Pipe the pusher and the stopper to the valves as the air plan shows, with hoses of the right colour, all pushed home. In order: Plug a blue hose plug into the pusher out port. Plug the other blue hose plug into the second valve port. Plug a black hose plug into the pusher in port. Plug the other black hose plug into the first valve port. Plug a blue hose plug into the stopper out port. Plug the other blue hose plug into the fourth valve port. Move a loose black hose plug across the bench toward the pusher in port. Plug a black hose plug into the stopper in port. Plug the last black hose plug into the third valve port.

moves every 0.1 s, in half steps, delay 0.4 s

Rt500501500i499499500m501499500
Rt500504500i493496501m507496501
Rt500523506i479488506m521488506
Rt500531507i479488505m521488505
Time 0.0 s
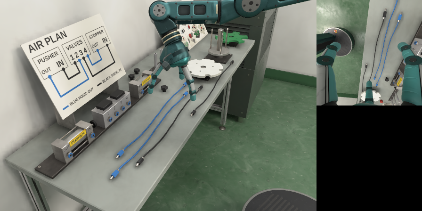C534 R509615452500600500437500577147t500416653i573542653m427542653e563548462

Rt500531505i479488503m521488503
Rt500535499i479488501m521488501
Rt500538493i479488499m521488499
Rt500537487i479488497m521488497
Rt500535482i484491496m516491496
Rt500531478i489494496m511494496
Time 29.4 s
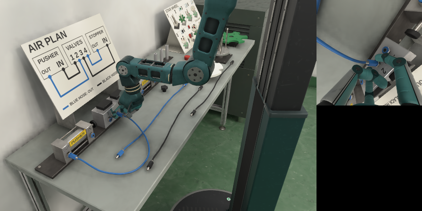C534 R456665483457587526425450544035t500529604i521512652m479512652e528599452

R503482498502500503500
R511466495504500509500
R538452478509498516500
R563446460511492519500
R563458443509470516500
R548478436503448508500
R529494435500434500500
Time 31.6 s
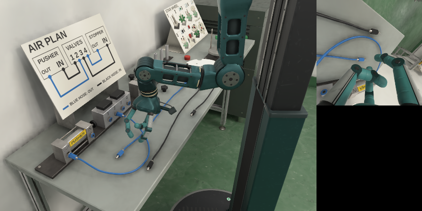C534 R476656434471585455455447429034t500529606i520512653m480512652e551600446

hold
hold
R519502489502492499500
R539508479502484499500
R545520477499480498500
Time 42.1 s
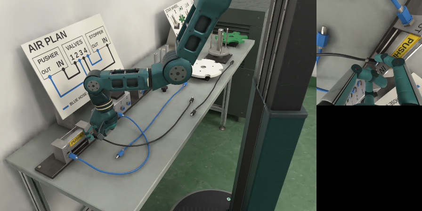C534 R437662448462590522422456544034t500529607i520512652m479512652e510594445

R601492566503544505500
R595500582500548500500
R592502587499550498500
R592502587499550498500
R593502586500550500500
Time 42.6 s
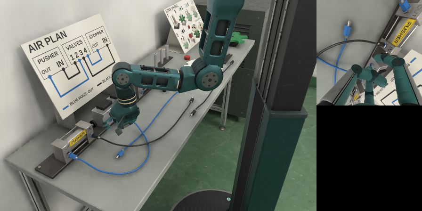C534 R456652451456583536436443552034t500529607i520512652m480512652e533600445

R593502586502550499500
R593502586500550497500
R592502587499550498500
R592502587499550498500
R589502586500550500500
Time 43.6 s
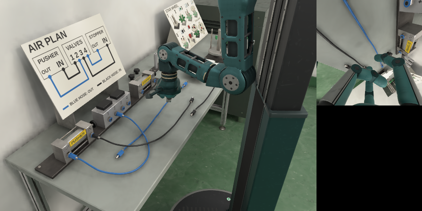C534 R507653496500584553502447584034t500529607i520512652m480512652e556599436

R552540552502518499500
R532538531
R519528516
R507516507
hold
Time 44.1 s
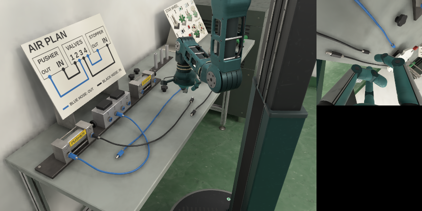C534 R529657516519585549531447579034t500529607i520512652m480512652e546600439

hold
hold
R500522500
R500542503
R500548503500498500500
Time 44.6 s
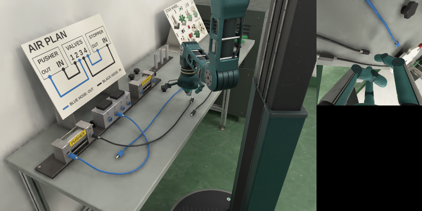C534 R532663519520585549532447578034t500529607i520512652m480512652e544600441

R498542501
R500532500
R500520500
hold
R500502500
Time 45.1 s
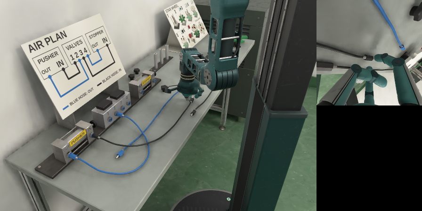C534 R532671519520585549532447579034t500529607i520512652m480512652e544600442

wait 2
Ri491495501m509495501
Ri482490491m517490491
Ri482490490m518490490
Ri496498500m518490489
Ri483490489m517490489
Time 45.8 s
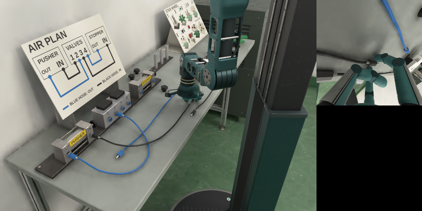C534 R532674519520585549531447579034t500529607i520512652m480512652e544600443

Ri483490489m517490489
Rm517490488
Rt500500498
hold
Ri484491490
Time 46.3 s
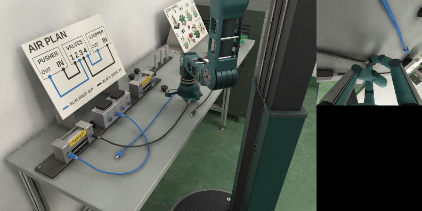C534 R532674519520585549532447579022t500529607i514508652m489507650e544600443

hold
hold
R500484500502500499500
R497464500505498497500
R480434485512486496500
R458418466515472497500
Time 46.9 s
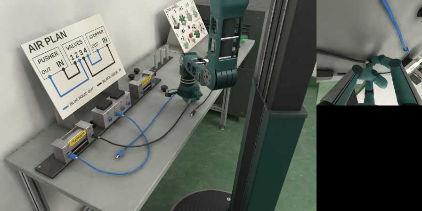C534 R532674519520585549532447579021t500529605i513508651m489507650e544600443

R433424444512456496500
R414444431508444497500
R400470422502434499500
R396490420496430501500
R394500421494430502500
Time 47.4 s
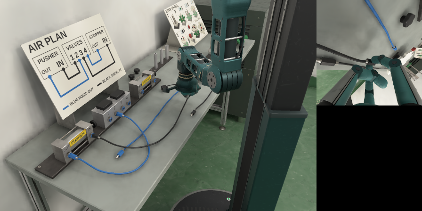C534 R528662516516581557523441578021t500529605i513508651m489507650e547600436

R393502419494430499500
R392500418494430499500
R392500418493428497500
R391500420493430497500
R390502421495430496500
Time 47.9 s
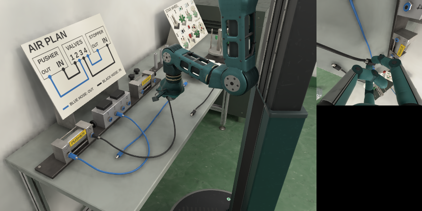C534 R502654497484580558477440577021t500529605i513508651m489507650e557598434

R393510429493434493500
R404520441490444490500
R428532468491464487500
R457542494491484484500
R477538506492496486500
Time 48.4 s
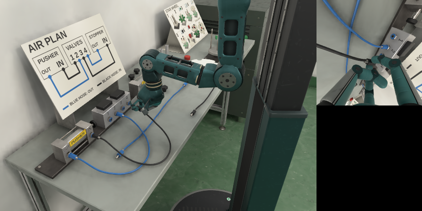C534 R473654476456583535434444550021t500529605i513508651m488507650e549600444

R487526507496500491500
R495512503498500494500
hold
hold
hold
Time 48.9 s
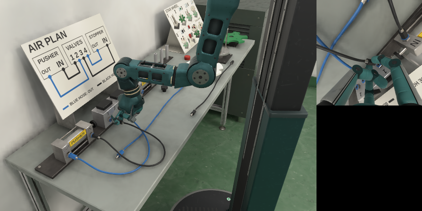C534 R456663468459590516417456533021t500529605i513508651m488507650e529599449

hold
hold
R496502505501512504500
R493502510503522508500
R491500511503520508500
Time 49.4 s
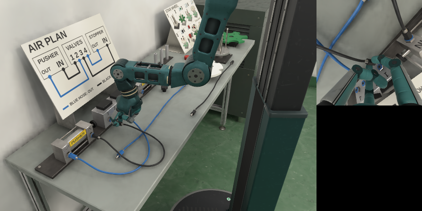C534 R456665469461591515415458533021t500529605i513508651m488507650e527599450

R490498510503512505500
R489500508501506502500
R487500507
R487498507
R487498507
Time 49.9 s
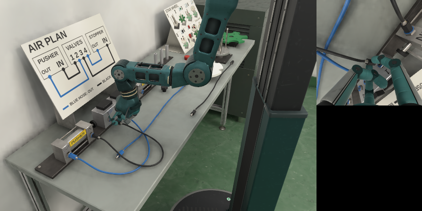C534 R454665471459589522422454542021t500529605i513508651m488507650e528599450

R486498508497500502500
R481496511493500505500
R479496512489500508500
R479496512487500509500
R478494513490500510500
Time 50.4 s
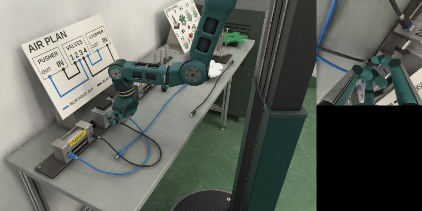C534 R452665472460589522422454543021t500529605i513507650m489507650e525598451

R475494513
R474494511510500500500t500500501
R473494507524500493500
R472496505531500488500t500500501
R472496505527500490500t500500501
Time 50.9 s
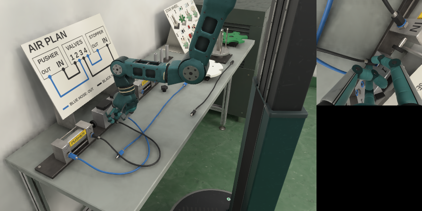C534 R451665473456589513424456548021t500529605i513507650m489507650e524598453

R479496505512500499500
R483496507494500509500t500500498
R492496506487500512500
R498498504490500510500
R501502502
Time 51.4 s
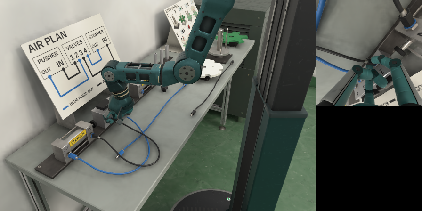C534 R449665473465589529420456540021t500529606i513507650m489507650e519597451

R504502499
R504502499
R504502499498500501500
hold
hold
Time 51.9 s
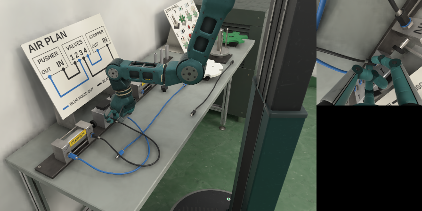C534 R450665474460589523422454543021t500529604i513508650m489507649e522598451

Rt500500502i501501498m500500497
Rt500499500i508505498m492505498
Rt500500499i508505498
Rt500500499i508505498m492505498
Ri505503502m493504503
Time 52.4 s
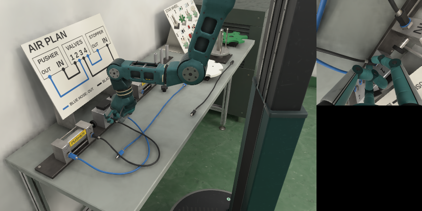C534 R450665473459588522423453543021t500529604i513508650m489507649e523598451

Rt500500501i501500504m497502505
Ri498499503m501499503
Rt500500502i497498502m502499503
hold
hold
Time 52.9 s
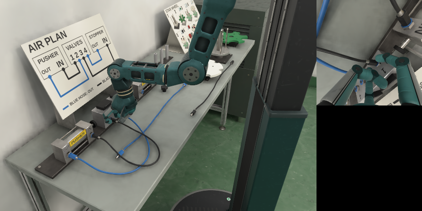C534 R450665473459589522423454543037t500529604i523513649m478512648e523598451

hold
hold
R502484499502500503500
R508466494506500508500
R536452482508500514500
R564448476511504519500
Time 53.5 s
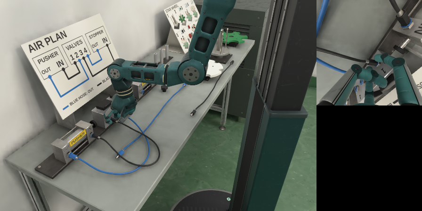C534 R450665473459589522423454543034t500529606i520512652m479512653e523598451

R583460507512520516500
R588476548507536510500
R583490581502548503500
R573498598500554500500
R568502602499554498500
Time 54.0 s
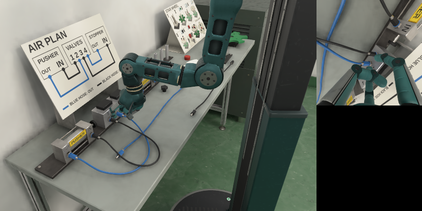C534 R459655470451582529429443542034t500529606i520512652m479512653e536600447

R570502602498554497500
R570502602498556497500
R570502602498556497500
R572502604498556497500
R571500606499556498500
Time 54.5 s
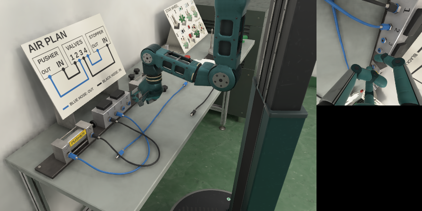C534 R480653493467581548455441567034t500529606i520512652m479512653e548600443

R570500608499554498500
R568500606497554500500
R570500605497556500500
R570502605497556500500
R569506603497552500500
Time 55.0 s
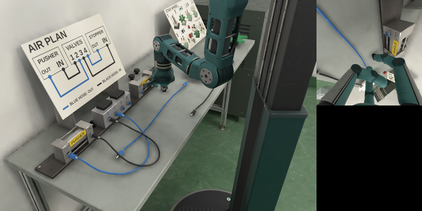C534 R500653520494583556493444582034t500529606i520512652m479512653e541600448

R564512597497546500500
R551526579500532500500
R538538556500518500500
R523536533
R513526518
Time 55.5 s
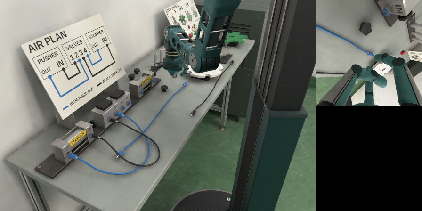C534 R519654547520584550532446578034t500529606i520512652m479512653e535597468

R505514507
R501504502
hold
hold
R500524497
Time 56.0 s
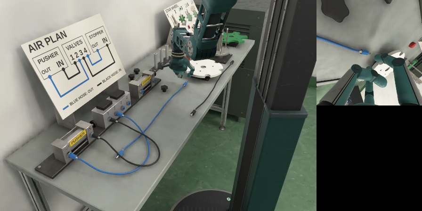C534 R527662559526585546541447574034t500529606i520512652m479512653e534592481

R502544496500502500500
R503550498
R502544499
R500532500
R500520500
hold
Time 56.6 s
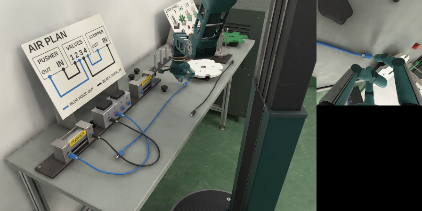C534 R527668558527585546542447573034t500529606i520512652m479512653e534592483

R499502498498500501500
hold
R500500500
Ri491495501m508495500
Ri482490491m517490491
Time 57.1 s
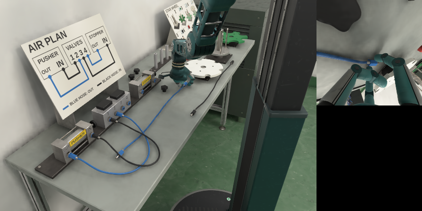C534 R528674558527585546542447573034t500529606i520512652m479512653e534590485

Ri482490490m518490490
Ri498499500m517490489
Ri484491491m517490489
Ri483490489m517490489
Rm517490488
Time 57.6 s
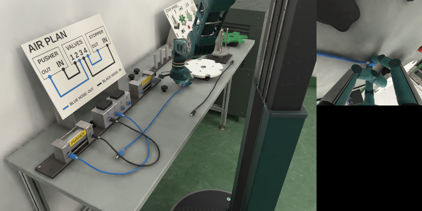C534 R528674558526585546542447574023t500529606i513507651m487508651e534590486

Rt500500499
Rt500500498
hold
hold
Rt500500501i483491489
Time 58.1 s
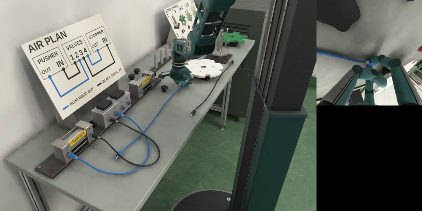C534 R527674558526585546542447574022t500529606i513508650m488507650e534590486

hold
R500498500
R500484500503500498500
R497466500506496498500
R487442485509478496500
R474424467513460493500
R465428451514446495500
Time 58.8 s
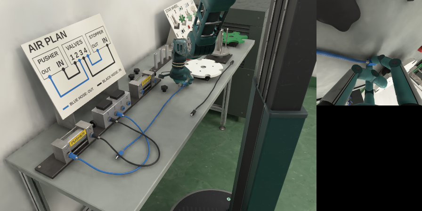C534 R528674558526585546542447574022t500529605i513508650m488507650e534590486

R458442444510436497500
R452466443503432498500
R452484446499430498500
R451496449496430498500
R451500449494430499500
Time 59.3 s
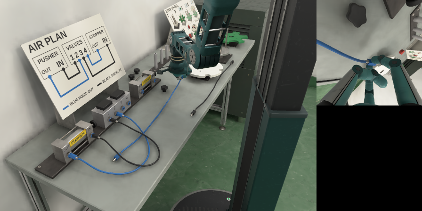C534 R522659553516580558521440577021t500529605i513507650m488507650e536597470

R451500449494430499500
R453500448496430498500
R450500447495430496500
R451500449495432496500
R447506454495434493500
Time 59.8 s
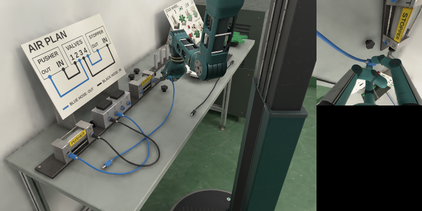C534 R509655538479580556471440575021t500529605i513507650m488507650e539599458

R447516460493436490500
R452532478492456486500
R464544498493480483500
R477540506494496485500
R485528506495500489500
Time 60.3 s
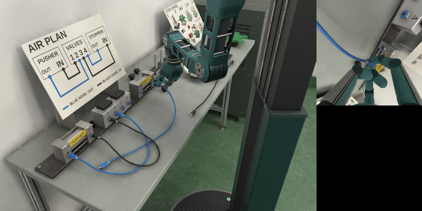C534 R495655524454583530430445546021t500529605i513507650m488507650e538600456

R494514502
hold
hold
hold
R499500506501510502500
